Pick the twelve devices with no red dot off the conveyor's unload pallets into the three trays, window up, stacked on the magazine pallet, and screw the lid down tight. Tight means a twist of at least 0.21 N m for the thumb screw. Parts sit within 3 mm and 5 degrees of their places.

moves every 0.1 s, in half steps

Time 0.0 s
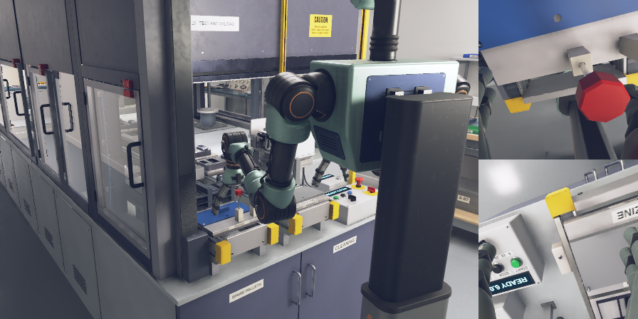C516 R594640651500600500407500463126t500425646i512574647m488574647e623597578 L495640583500600500593500537126t500575645i512426647m488426647e523608513

R500498498 L500498498
R500492498 L500492498
R500478498e500480502 L500478498e499482504
R500462498e500462502 L500462498e500464502
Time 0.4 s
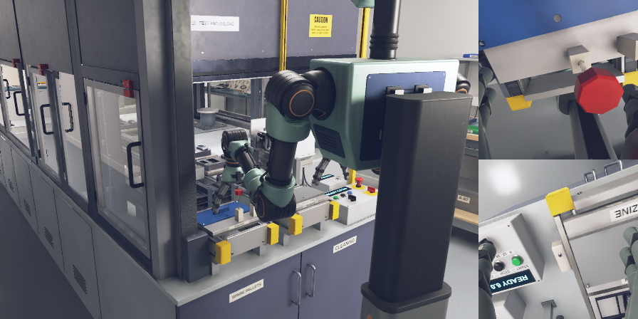C516 R594637651500600500407500463126t500425646i512574647m488574647e623595578 L495637583500600500593500537126t500575645i512426647m488426647e523607513

R501450496e500452502 L500450498e499454504
R501448496e499454504 L501448496e499456504
R501450496e499454504 L500450498e499456504
R500462498e500456502 L500464498e500456500
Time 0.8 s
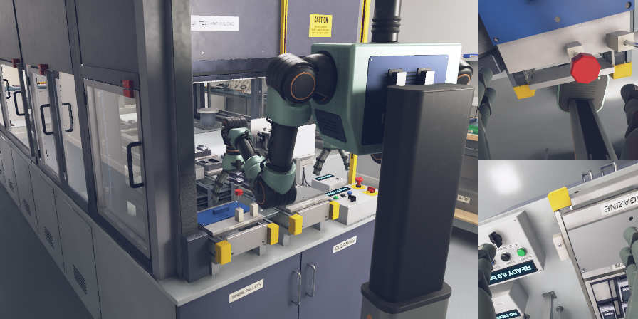C516 R594626651500600500407500463126t500425646i512574647m488574647e623586578 L495627583500600500593500537126t500575645i512426647m488426647e523598514

R500480498e500468500 L500482498e500468498
hold
L500498498
hold
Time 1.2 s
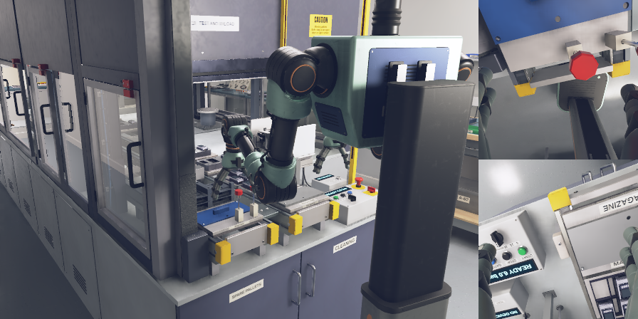C516 R594625651500600500407500463126t500425646i512574647m488574647e623582578 L495626583500600500593500537126t500575645i512426647m488426647e523594513

hold
R510500502500506500500t500502500i500498500m500498500 L501496496
R520502504500514500500t500511500i500489500m500489500 L501496494502500500500
R533504509500524500500t500512500i500488500m500488500 L504496493504500501500
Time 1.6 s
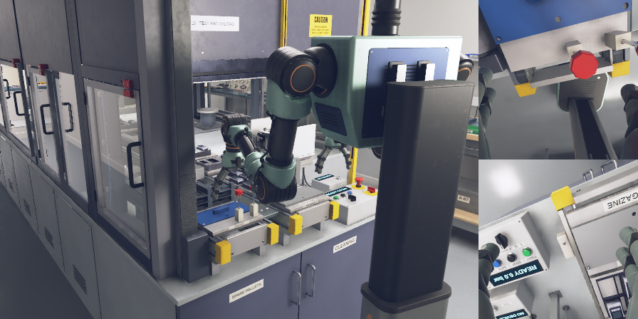C516 R597626652500600500405500470118t500432646i512567647m488567647e624582578 L495625583500600501593500537126t500575645i512426647m488426647e523594513

R540506513500532500500t500510499i500489499m500489499 L504494491
R546506515500536500500t500507499i500490499m500490499 L505492489504500501500
R548506515500536500500t500506500i500489500m500489500 L505492489503500503500
R546506513500536500500t500506500i500488500m500488500 L504494491503500503500
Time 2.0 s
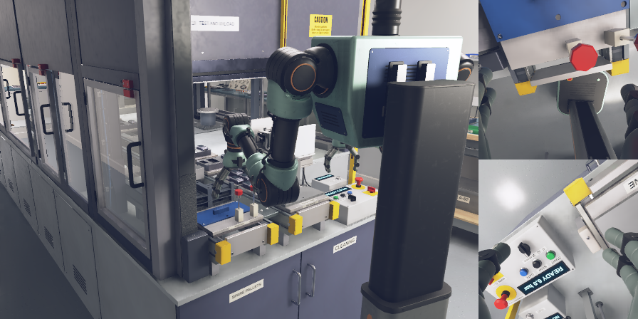C516 R606628655500600499400500495095t500442646i512553647m488553647e631582580 L496624581498600503593500537126t500575645i512426647m488426647e524595510

R548504513500536500500t500506500i500487500m500487500 L503494488504500501500
R547502511500536500500t500507500i500488500m500488500 L503494488
R547500511500536498500t500508500i500488500m500488500 L503492488504498501500
R547500511500536498500t500509500i500488500m500488500 L503492488
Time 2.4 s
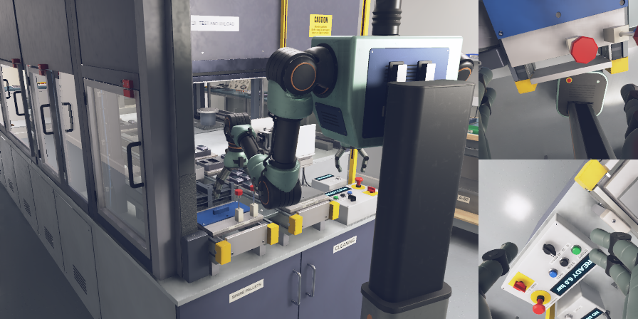C516 R616629658501600499402501522072t500450646i512539647m488539647e638581582 L496623579498600506593500537126t500575645i512426647m488426647e525595508

R548500513500538500500t500509500i500488500m500488500 L503492488503500503500
R549498511500538500500t500509500i500488500m500488500 L503492488503500503500
R549498511500536500500t500509500i500495500m500495500 L505492489504500501500
R549498509502536500500t500512500i500495500m500495500 L503494488
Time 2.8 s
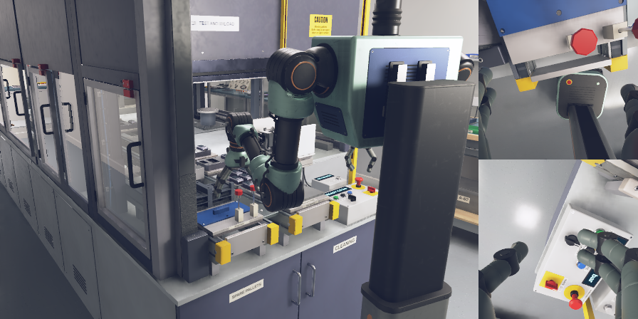C516 R626629661500600499412501547049t500461646i512528647m488528647e645579584 L497622577497600508593500537126t500575645i512426647m488426647e526596505

R549496509502538500500t500512500 L503494488504500501500
R549494509500538500500t500505500i500499500m500499500 L503492488
R549492509500536500500t500506499i500493499m500493499 L503492488504500501500
R547492509502536500500t500504500i500499500m500499500 L503492488504500501500
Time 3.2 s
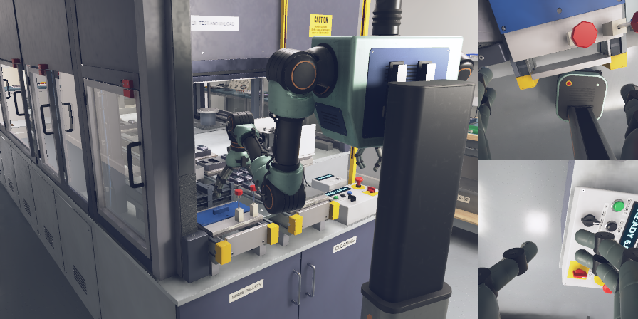C516 R637628664500600499428500570036t500471645i512523646m488523646e652577586 L498621575496599511593500537126t500575645i512426647m488426647e527596503

R542492505502532500500t500506499i500496499m500496499 L502492490
R530492503500522500500t500513497i500492498m500492498 L502494492502498502500
R516494502500514500500t500501500i500502500m500502500 L499496494
R506496499i500504501m500504501 L499498496
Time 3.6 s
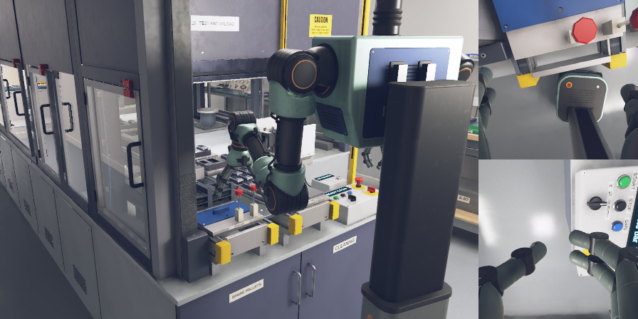C516 R643627665499600500440500580025t500478644i512520646m488520646e656575586 L498619574495599512592500538126t500575645i512426647m488426647e528596501

hold
hold
hold
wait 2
L499498496
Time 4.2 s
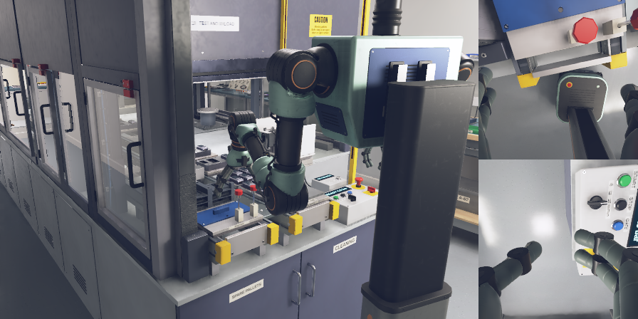C516 R643627665500600500440500580033t500474645i512524647m488524647e656575586 L498620574495599512592500538126t500575645i512426647m488426647e528596501

R499496496
L499498496
hold
R501496496
hold
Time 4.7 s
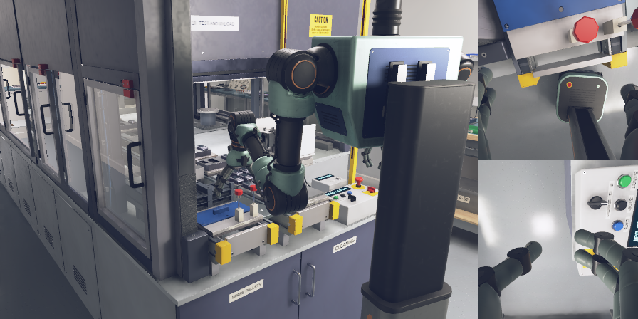C516 R643627664500600500440500580033t500474645i512524647m488524647e657575586 L498619574495599512592500538126t500575645i512426647m488426647e528597501

B500499502
B500497506
B500494512
B500491520
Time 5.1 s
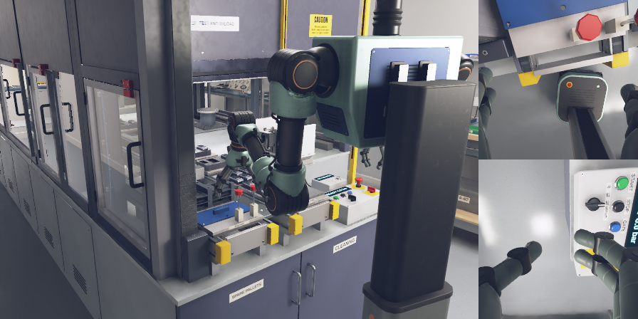C516 R641627666500600500438500579033t500474645i512524647m488524647e656575588 L497620573495599512592500540126t500575645i512426647m488426647e529597500

B499488527
B499485534
B500482540
B500479547
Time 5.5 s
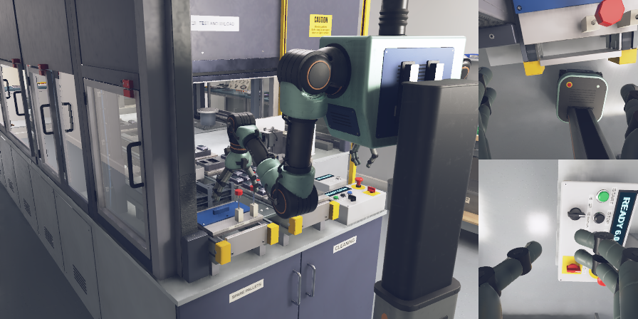C516 R630627672500600500431500572033t500474645i512524647m488524647e653575596 L496619566493599511588500548126t500575645i512426647m488426647e535597497

B500477552
B500474558
B500472562
B500470567
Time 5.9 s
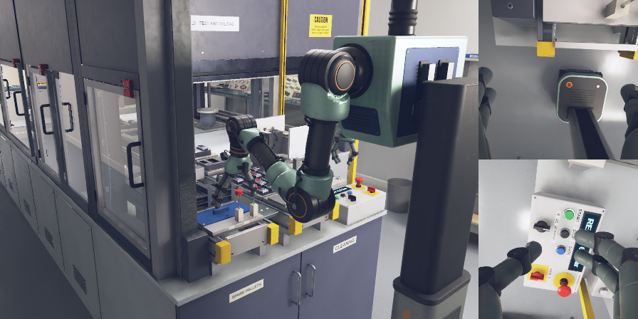C516 R610627680500600500420500560033t500474645i512524647m488524647e645575609 L496620553492599510578500562126t500575645i512426647m488426647e545597491

B500468571
B501466576
B501465578
B501464581
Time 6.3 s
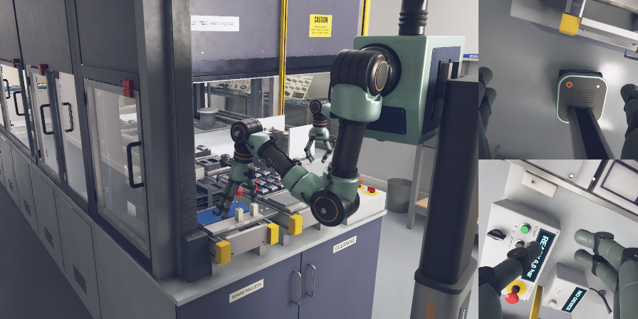C516 R582627686500600500409500541033t500474645i512524647m488524647e632575624 L498619537490599508563500578126t500575645i512426647m488426647e560597488

B501463583
B501461586
L502498498 B501462585
B501461587
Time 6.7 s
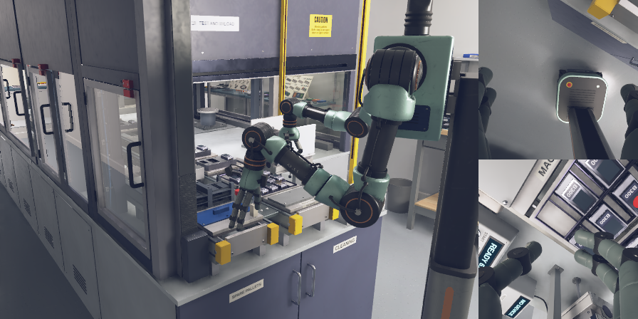C516 R549627685500600500401500517033t500474645i512524647m488524647e613575637 L505619520488599505542500591126t500575645i512426647m488426647e578597487

B501462586
B501462586
B501462586
B501463583
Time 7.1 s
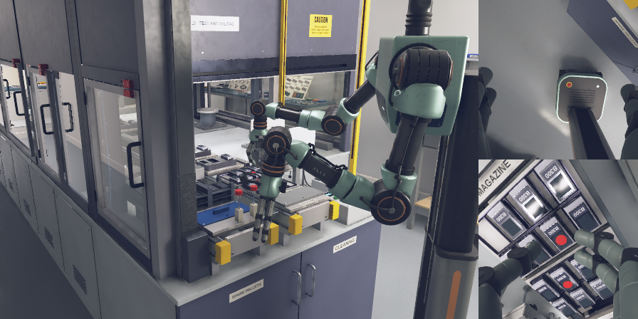C516 R518627676500600500400500492033t500474645i512524647m488524647e591575645 L517619505487599502517500598126t500575645i512426647m488426647e595597491

B501463582
B500465578
B500467574
B500468572
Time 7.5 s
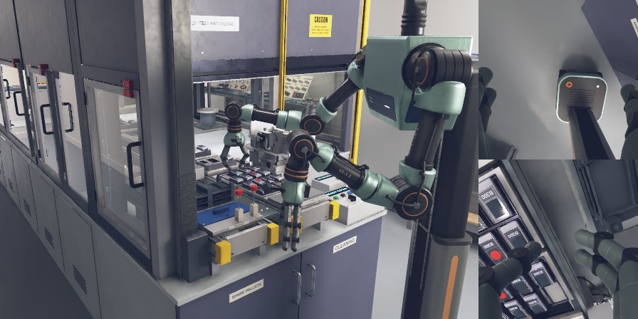C516 R492627660500600499405500469033t500474645i512524647m488524647e570575648 L530619494487599499494500600126t500575645i512426647m488426647e609597499

B500470567
B500472563
B500474558
R502498498 B500477551
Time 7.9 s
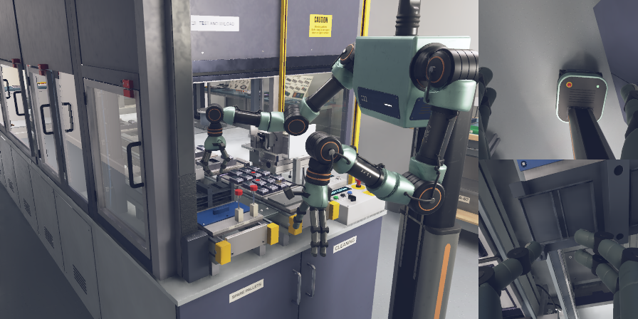C516 R474627644500600500412500452033t500474645i512524647m488524647e553575646 L543619488487599496476500597126t500575645i512426647m488426647e619597507

B500479546
B500481541
B500485533
B500488527
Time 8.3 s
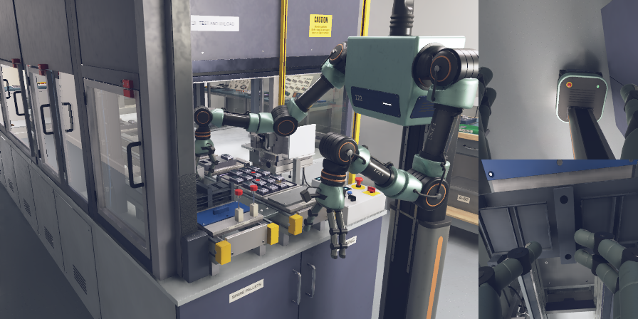C516 R464627632500600500419500441033t500474645i512524647m488524647e542575643 L551619485488599495464500593126t500575645i512426647m488426647e625597513

B499491520
B499494513
B500498506
hold
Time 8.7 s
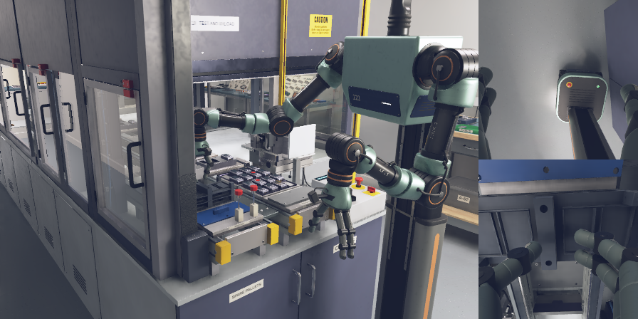C516 R461627627500600500422500438033t500474645i512524647m488524647e539575642 L554619484488599494460500592126t500575645i512426647m488426647e627597516

hold
hold
hold
hold
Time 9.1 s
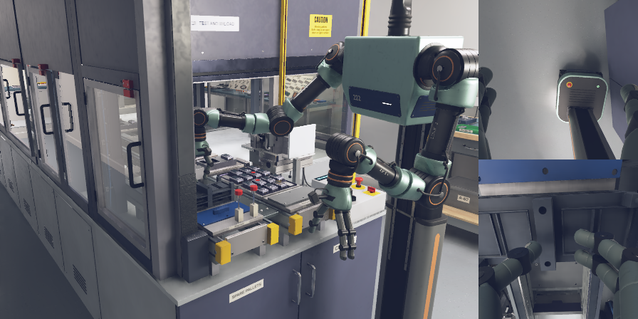C516 R461627626500600500422500438033t500474645i512524647m488524647e539575642 L554620484488599494460500592126t500575645i512426647m488426647e627597516

R511514513
R520532521502502500500
R518544519
R511542507
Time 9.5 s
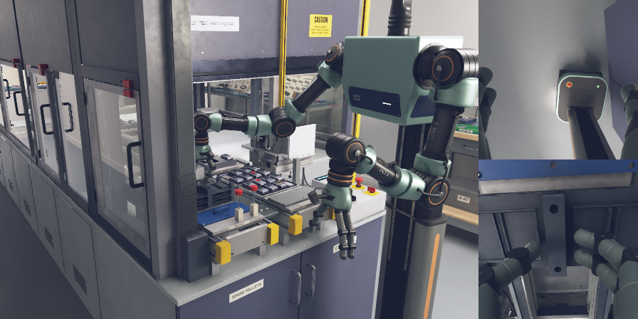C516 R463633630500600500421500439033t500474645i512524647m488524647e542577644 L554619484488599494460500592126t500575645i512426647m488426647e627597516

R506528501
R502508498
hold
hold
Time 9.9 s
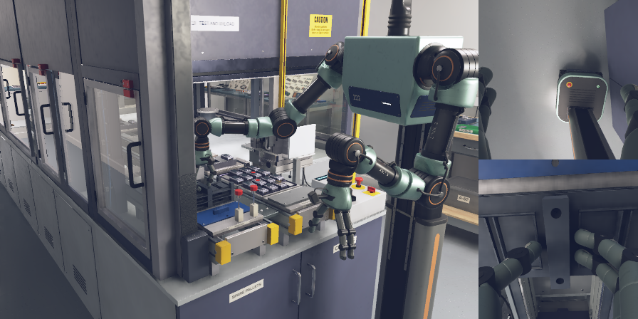C516 R463637630500600500421500439033t500474645i512524647m488524647e542578644 L554619484488599494460500592126t500575645i512426647m488426647e627597516

Rt500503500i500496500m500496500
Rt500511500i500489500m500489500
Rt500506500i500495500m500495500
Rt500506499i500495499m500495499
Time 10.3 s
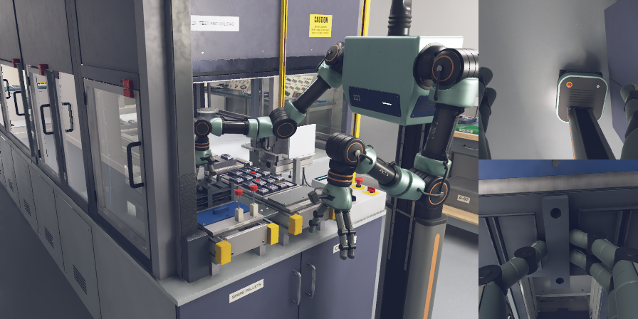C516 R464637630500600500421500439020t500481645i512518646m488518646e542578644 L554619484488599494460500592126t500575645i512426647m488426647e627597516

Rt500511495i500491496m500491496
Rt500519491i500485494m500485494
R502494500i500485494m500485494
R502482498t500518492i500485495m500485495
R502470498
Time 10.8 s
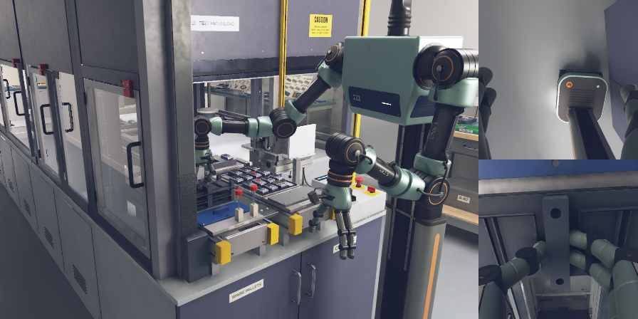C516 R463635630500600500421501439016t500483644i512516646m488516646e542578644 L554619484488599494460500592126t500575645i512426647m488426647e627597516

R502474498
hold
hold
hold
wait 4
